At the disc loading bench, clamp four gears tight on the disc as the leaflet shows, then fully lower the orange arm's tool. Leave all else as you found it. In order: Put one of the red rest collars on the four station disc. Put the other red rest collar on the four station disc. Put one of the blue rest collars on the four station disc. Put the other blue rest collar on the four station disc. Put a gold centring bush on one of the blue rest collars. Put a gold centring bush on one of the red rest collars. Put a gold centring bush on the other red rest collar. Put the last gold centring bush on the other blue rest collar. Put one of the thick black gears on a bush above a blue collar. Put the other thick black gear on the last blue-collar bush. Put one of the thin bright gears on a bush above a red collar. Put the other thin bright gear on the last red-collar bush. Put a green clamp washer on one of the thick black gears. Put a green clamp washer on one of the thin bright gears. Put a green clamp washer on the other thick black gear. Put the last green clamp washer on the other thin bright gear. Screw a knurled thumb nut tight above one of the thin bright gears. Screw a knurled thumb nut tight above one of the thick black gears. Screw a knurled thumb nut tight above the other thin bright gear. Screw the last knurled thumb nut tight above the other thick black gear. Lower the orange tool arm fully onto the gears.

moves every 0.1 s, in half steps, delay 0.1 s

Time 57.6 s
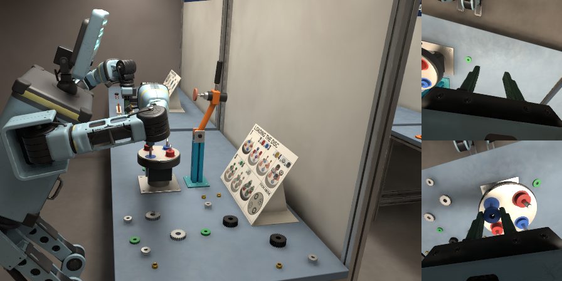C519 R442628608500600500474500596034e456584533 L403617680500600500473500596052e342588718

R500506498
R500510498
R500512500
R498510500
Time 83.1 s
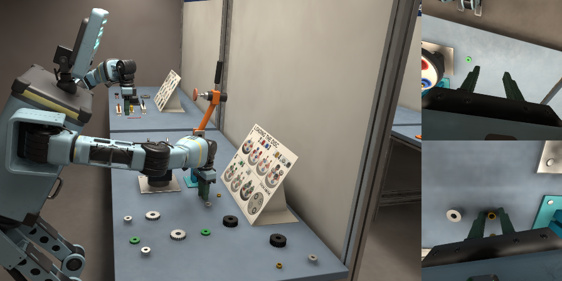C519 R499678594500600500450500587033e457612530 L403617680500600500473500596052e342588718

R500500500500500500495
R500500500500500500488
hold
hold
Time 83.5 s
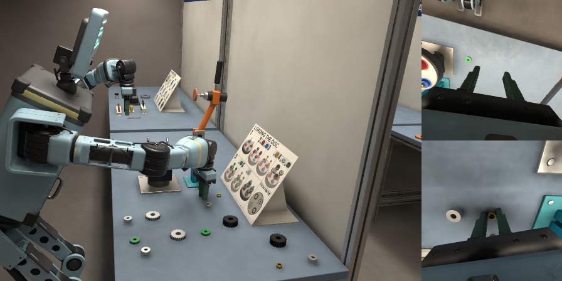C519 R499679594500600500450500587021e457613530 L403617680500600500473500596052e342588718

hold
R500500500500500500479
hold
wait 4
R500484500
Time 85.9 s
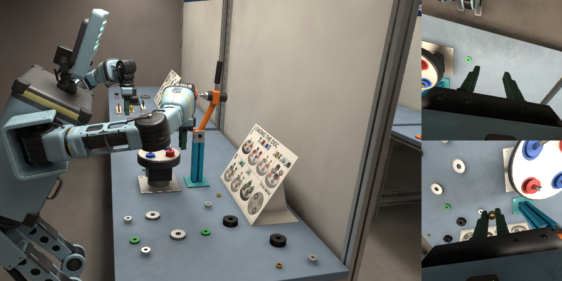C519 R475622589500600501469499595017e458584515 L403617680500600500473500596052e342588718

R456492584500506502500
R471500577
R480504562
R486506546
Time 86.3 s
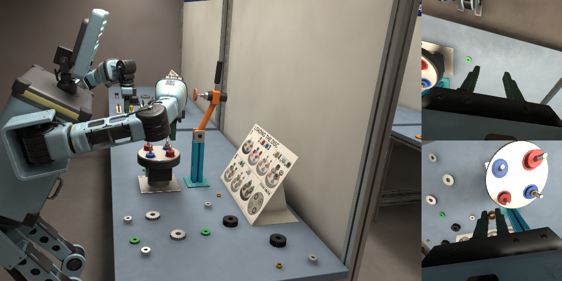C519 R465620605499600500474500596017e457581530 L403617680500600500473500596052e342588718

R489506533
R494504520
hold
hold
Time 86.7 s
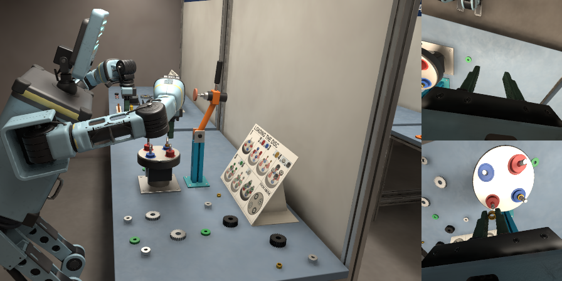C519 R462621613500600501474499596017e455581537 L403617680500600500473500596052e342588718

hold
R500502498
R500506500
R500510500
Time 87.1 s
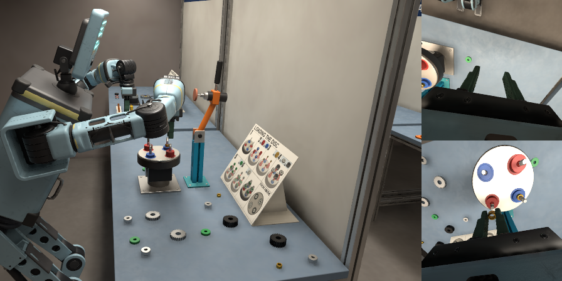C519 R462621613500600501474499596017e455582537 L403617680500600500473500596052e342588718

R498512500
R498512500
R500512500
R500512500
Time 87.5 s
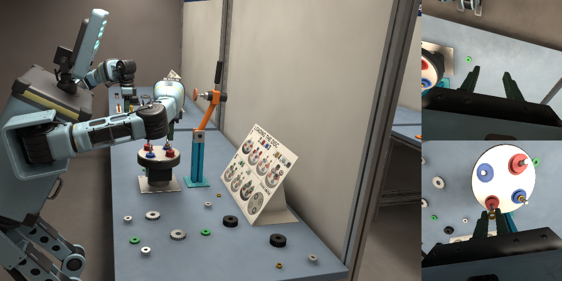C519 R462623613500600501474499596017e455583537 L403617680500600500473500596052e342588718

R498512500
R498510500
R500510500
R502510500
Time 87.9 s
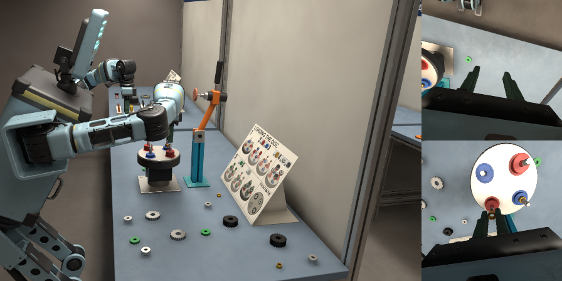C519 R462626613500600501474499596017e455584537 L403617680500600500473500596052e342588718

R500508500
R500504500
R500504500
R500504500
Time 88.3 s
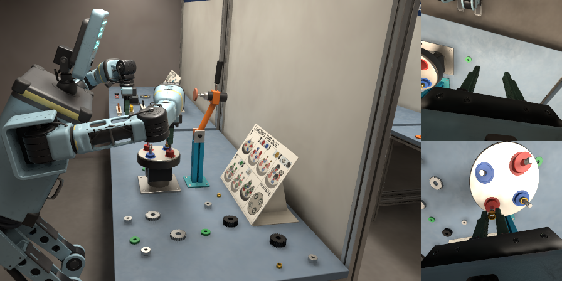C519 R462627613500600501474499596017e456585536 L403617680500600500473500596052e342588718

R500504500
R500506500e500494498
R498510499
R500512498
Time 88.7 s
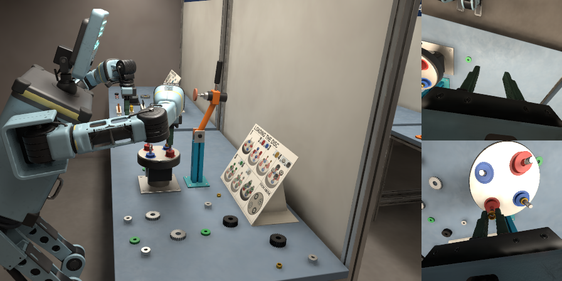C519 R462628613500600501474499596017e456585536 L403617680500600500473500596052e342588718

R500514498
R500512498
R500512498
R500512498
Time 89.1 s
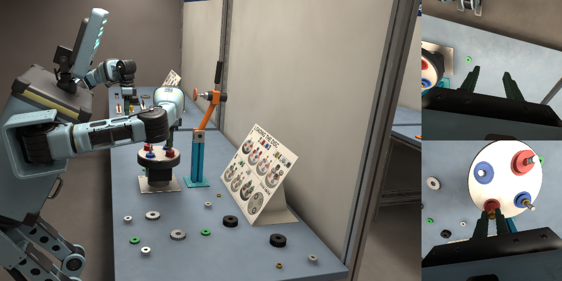C519 R462631613500600501474499596017e456586536 L403617680500600500473500596052e342588718

R500512500
R500514500
R500516498498500500500
R500508498
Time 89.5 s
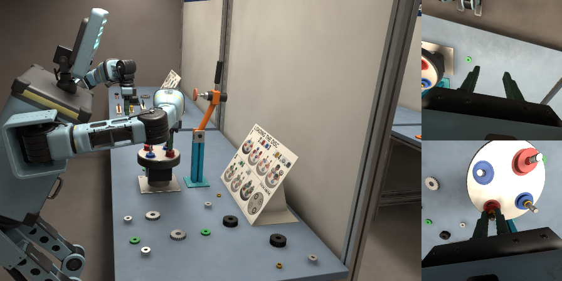C519 R462633613500600501474499596017e456587536 L403617680500600500473500596052e342588718

R500504498
R500504500
R500504500
R500504500
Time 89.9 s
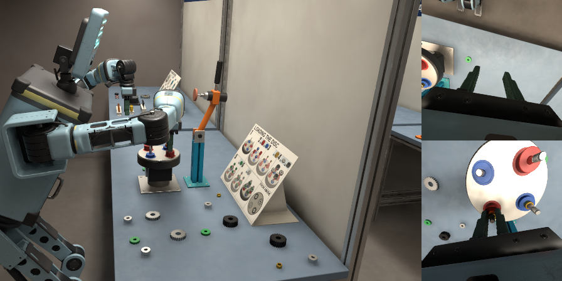C519 R462635613500600500474500596017e456588536 L403617680500600500473500596052e342588718

hold
R500502500
hold
R500502500
hold
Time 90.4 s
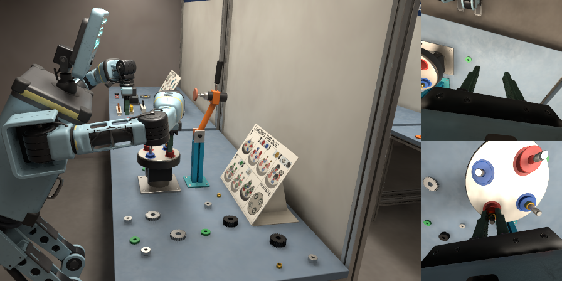C519 R462635613500600500474500596017e456588536 L403617680500600500473500596052e342588718

hold
R500502500500500500516
hold
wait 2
R500490500
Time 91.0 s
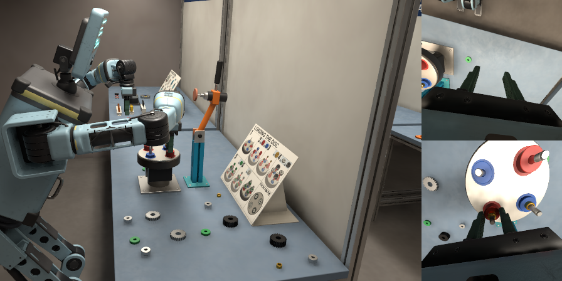C519 R462636613500600500474500596033e456588536 L403617680500600500473500596052e342588718

R502476500
R503458495
R503444485
R508446465
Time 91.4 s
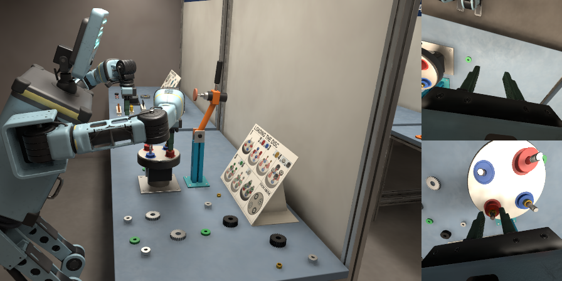C519 R462631612500600500474500596033e456586536 L403617680500600500473500596052e342588718

R517464441
R524484420
R531498413
R539512421500498500504
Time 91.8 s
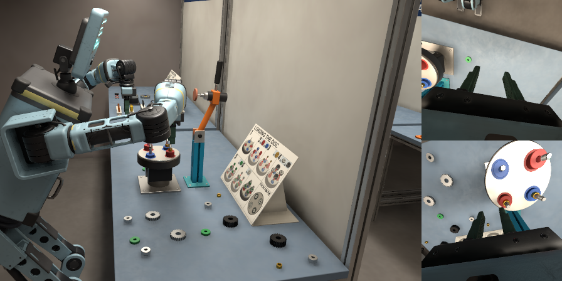C519 R465623601500600500474500596033e458582525 L403617680500600500473500596052e342588718

R552526441
R565540468
R572546500
R572550520500498500500
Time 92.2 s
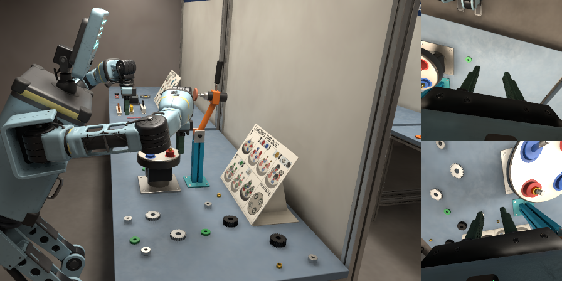C519 R476628588500600501473499596037e459587513 L403617680500600500473500596052e342588718

R572548526500498498500
R566556526500498498503
R557566524
R543578517500498498495
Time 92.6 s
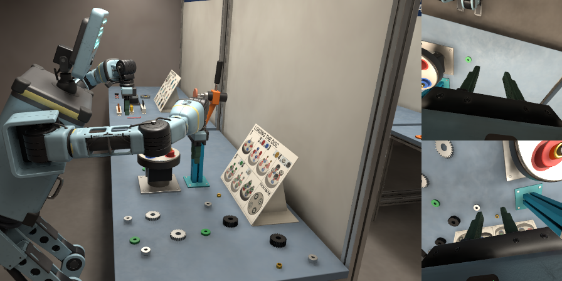C519 R491639592500600500472500596040e459592522 L403617680500600500473500596052e342588718

R523586511
R510584506
R504570501
R502556500
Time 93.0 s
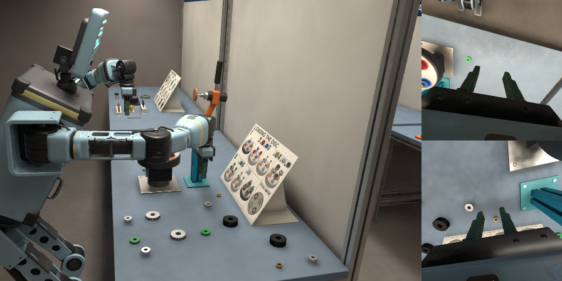C519 R497656594500600500471500596035e459601528 L403617680500600500473500596052e342588718

R500540500
R498524500
R498510500
R500502500
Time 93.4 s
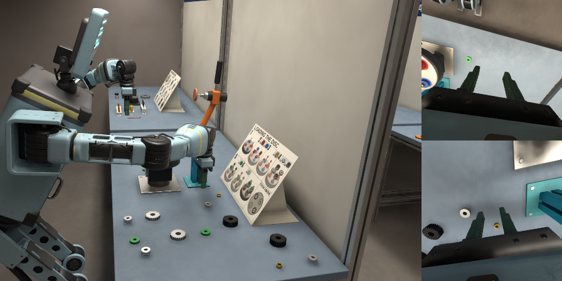C519 R497665594500600500471500596035e458606528 L403617680500600500473500596052e342588718

hold
hold
B501498501
B503494505
B507487511
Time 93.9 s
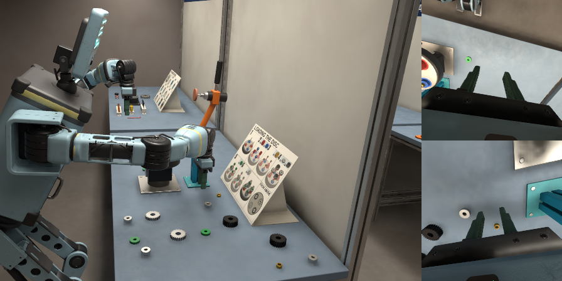C519 R498666594500600500471500596035e459606527 L403617680500600500473500596052e342588718

B510480517
B513474522
B515470525
B516467527
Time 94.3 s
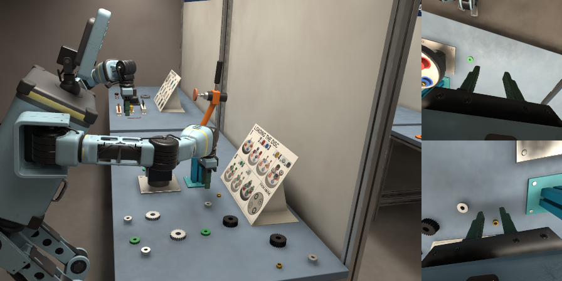C519 R502666595500600500466500594035e466606527 L404617676500600500469500595052e341588712

B516467528
B516468528
B515470525
B514474522
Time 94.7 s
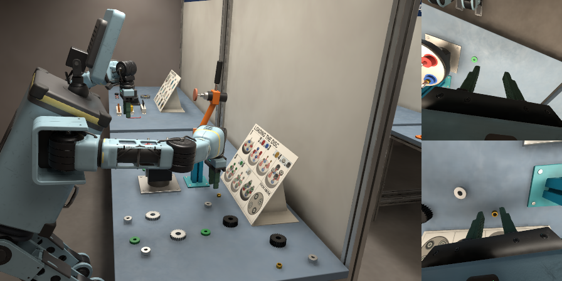C519 R510666596500600500459500591035e480606525 L406617669500600500461500592052e340588699

B511479518
B507486512
B503493506
hold
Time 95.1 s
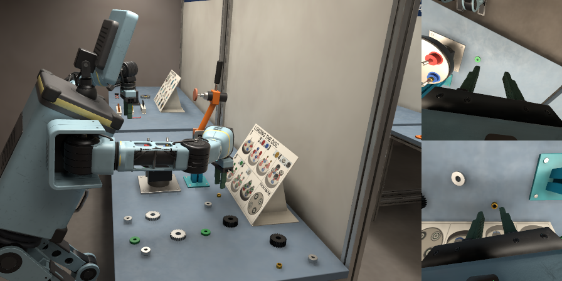C519 R516666598500600500454500589035e490606525 L408617664500600500456500590052e340588691

hold
hold
hold
R500502500500500500503
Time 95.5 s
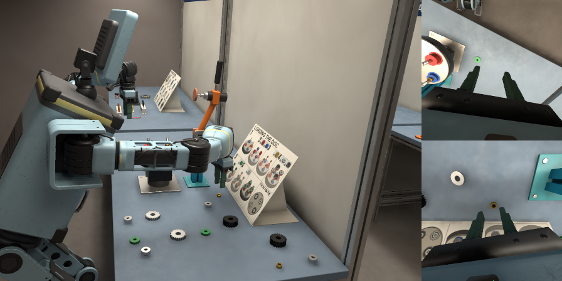C519 R516666598500600500453500588035e490606525 L407617665500600500456500590052e340588691

R500506500
R499512502500500500496
R499520502
R499526502
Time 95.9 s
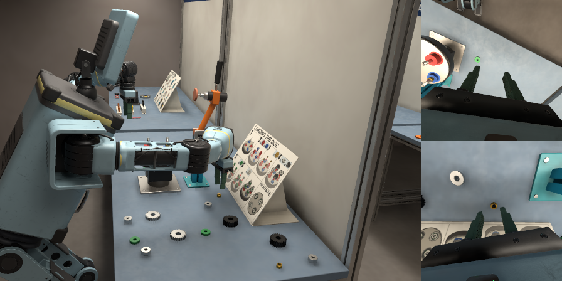C519 R516667598500600500453500588032e490606526 L407617665500600500456500590052e340588691

R499534504
R497536505500500500497
R497534505500500500507
R500528502
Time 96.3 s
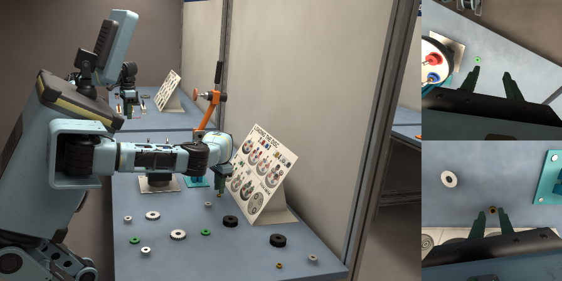C519 R516674599500600500453500588028e489610527 L408617665500600500456500590052e340588691

R500522500
R500512498
R500506498
hold
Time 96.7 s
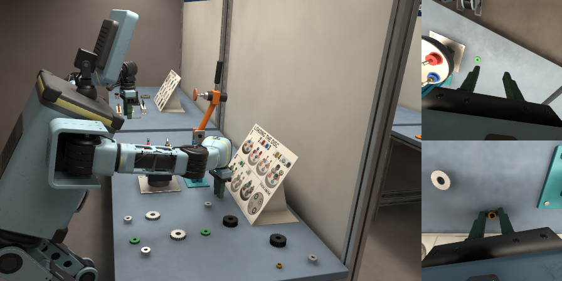C519 R515678599500600500453500588028e488612528 L408617665500600500456500590052e340588691

hold
R500500500500500500492
hold
hold
hold
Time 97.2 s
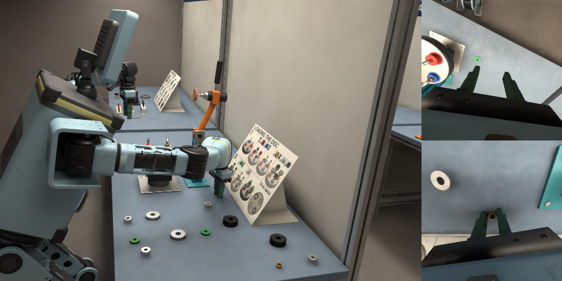C519 R516679599500600500453500588020e488612527 L408617665500600500456500590052e340588691

R500500500500500500479
hold
hold
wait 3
R500484500 L506504509
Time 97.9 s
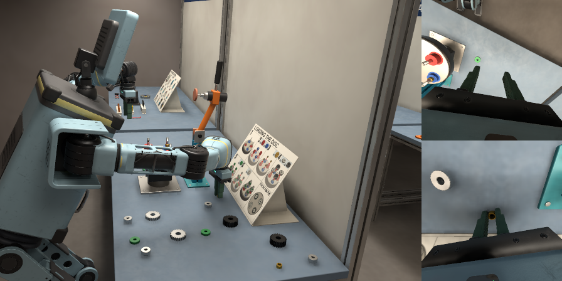C519 R516679599500600500453500588017e488612527 L408617665500600500456500590052e340588691

R500466500 L514508517
R502444501 L523512528500496500500
R502430500 L529516534500490500500
R500416498 L536520541500488500500
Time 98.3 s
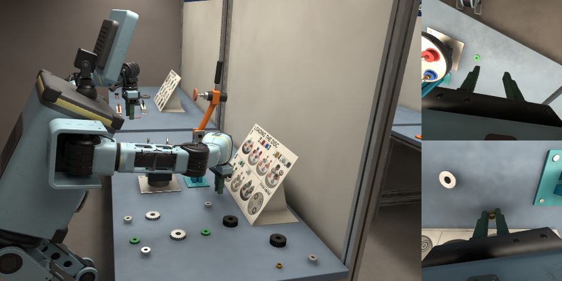C519 R516672599501600500453500588017e489609527 L410618668500600500455500589052e341588691

R497410495500502500500 L541522544500486500500
R490408494500504500500 L541522544502486500500
R482410492500506500500 L541520542502486500500
R469416489 L541520542500486498500
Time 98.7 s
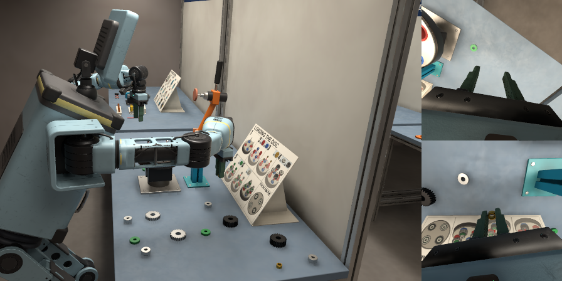C519 R515653598501600500455500589017e491599524 L419623677499600500446500584052e347589692

R458424485499504502500 L541522542500486498500
R444434480499506502500 L541522544502488500500e529496501
R432444475 L541522544502488500500
R425454470500504500500 L543524543502486500500
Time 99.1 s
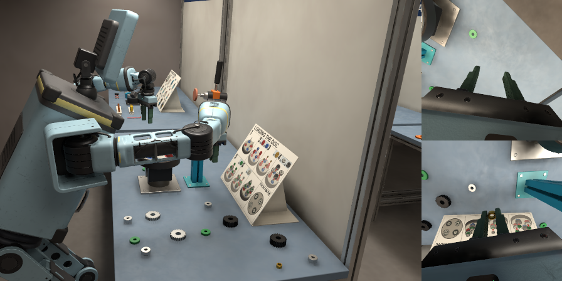C519 R506636595500600500458500591017e492591520 L428627686499600500438500578052e353589692

R419464470500506502500 L541524544500486500500
R417462472499506502500 L536520539500490498500
R418464474499504502500 L528516532
R413466488499504502500 L522512524502498500500
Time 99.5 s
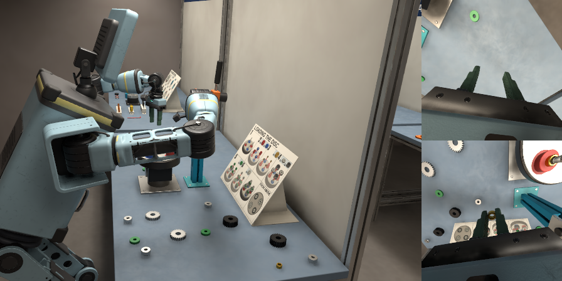C519 R489627589501600500462500592017e493587513 L436632695500600499431500572052e360589692

R411468504500504500500e488460519 L516508515e513500501
R417476530500504500500e480448538 L508504508
R426484550500504502500
R440492569500506502500
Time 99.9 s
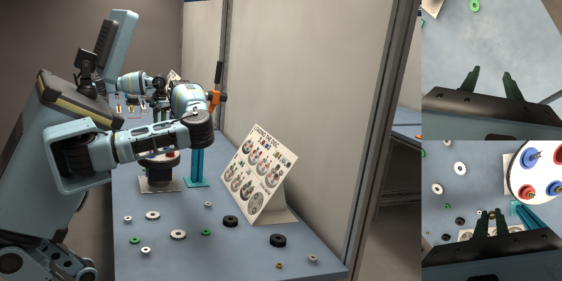C519 R471620590501600500464500593017e491579517 L440634699500600500430500572052e364590692

R453498581
R465500586500502500500
R471502587
R477504577
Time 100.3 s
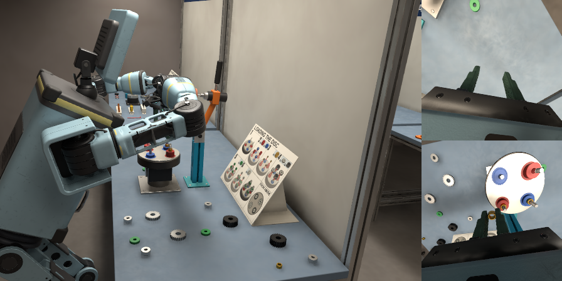C519 R460619606500600500467500594017e484577534 L440634699500600500430500572052e364589692

R484504563
R489502548
R489502533
R494502518
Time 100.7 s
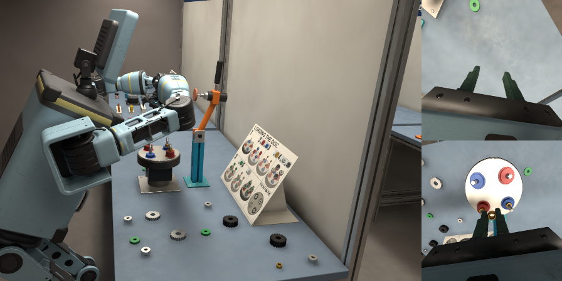C519 R456620621500600500467500595017e475577547 L440634699500600500430500572052e364589692

hold
hold
hold
B498500505
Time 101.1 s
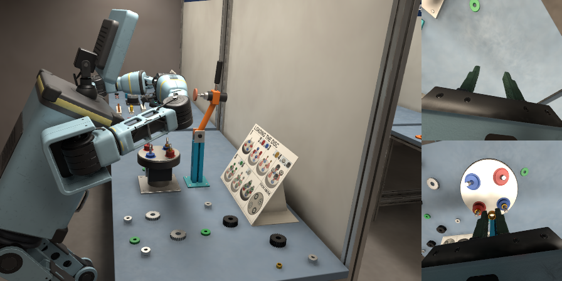C519 R455620623500600500467500594017e474577549 L440634699500600500430500572052e364589692

B492498519
B484495536
R493496497 B480494546
B482494543
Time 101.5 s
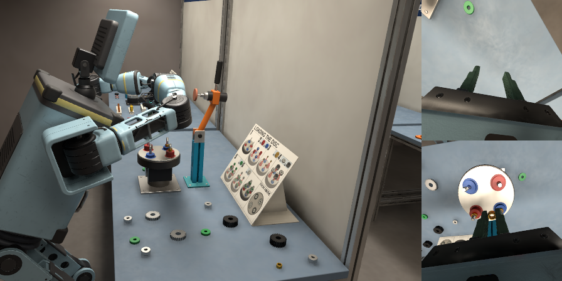C519 R449621626500600500462500593017e471577552 L430635701499600500427500568052e354589689

B488496527
hold
hold
hold
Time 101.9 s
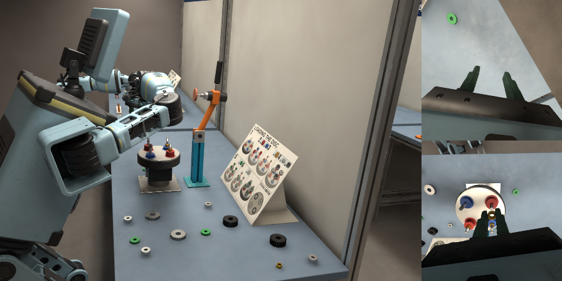C519 R436620627500600500454500589017e466577557 L411634700500600500421500561052e336589683

hold
hold
hold
hold
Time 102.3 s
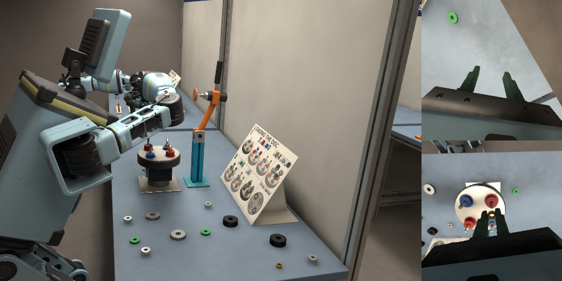C519 R437620628500600500455500589017e466577557 L412634701500600500421500561052e337589684

hold
R500504500
R498508500
R500512500
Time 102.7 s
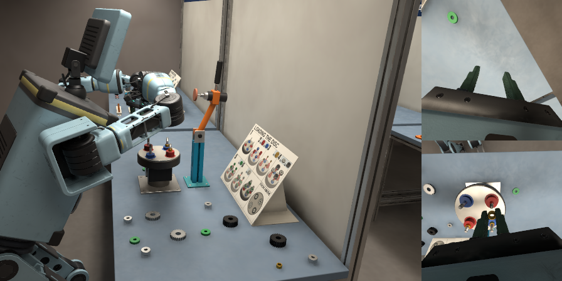C519 R437620628500600500455500589017e466577557 L412634701500600500421500561052e337589684

R500512500
R500512500
R500510498
R500510498
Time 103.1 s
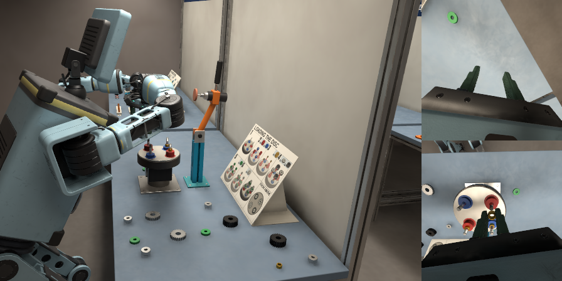C519 R437623628500600500455500589017e466579557 L412634701500600500421500561052e337589684

R500510498
R500510500
R500510500
R498512500
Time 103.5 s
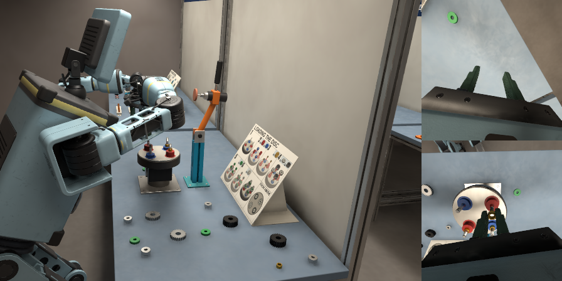C519 R437625627500600500455500589017e467580557 L412634701500600500421500561052e337589684

R498512500
R500510500
R500506498
R500504498
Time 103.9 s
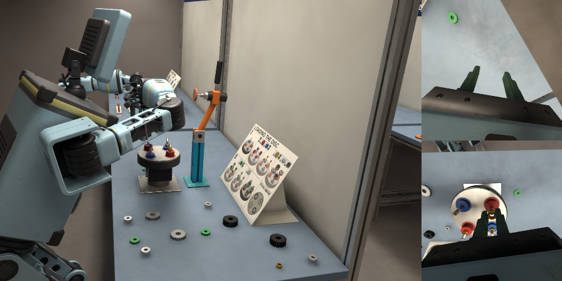C519 R437627627500600500455500589017e467581557 L412634701500600500421500561052e337589684

R500504500
R500506502
R500506502
R500506500
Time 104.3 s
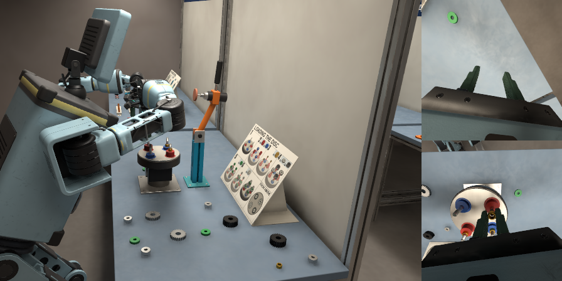C519 R437628627500600500455500589017e468582557 L412634701500600500421500561052e337589684

R502508500
R502512500
R500512500
R500512500
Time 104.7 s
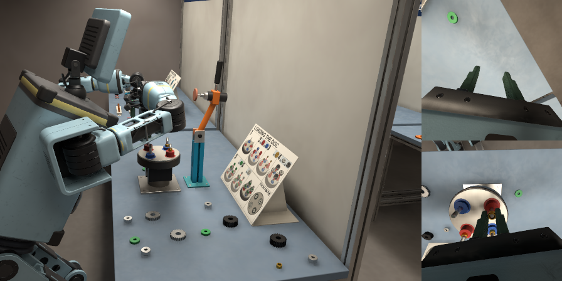C519 R437630627500600500454500589017e468583557 L412634701500600500421500561052e337589684

R500510500
R500512500
R502512500
R502512500
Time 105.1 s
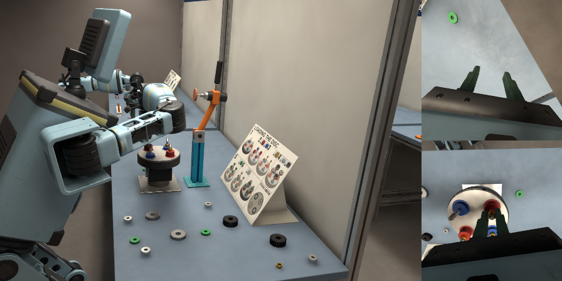C519 R437633627500600500455500589017e468584557 L412634701500600500421500561052e337589684

R502510500
R502508500
R500504500
R502504500
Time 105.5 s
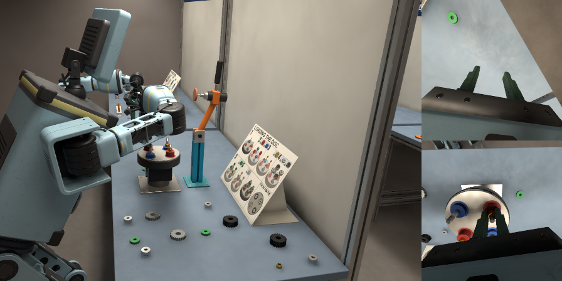C519 R437635627500600500454500589017e469585557 L412634701500600500421500561052e337589684

hold
R500502500
R500504500
hold
R500504500
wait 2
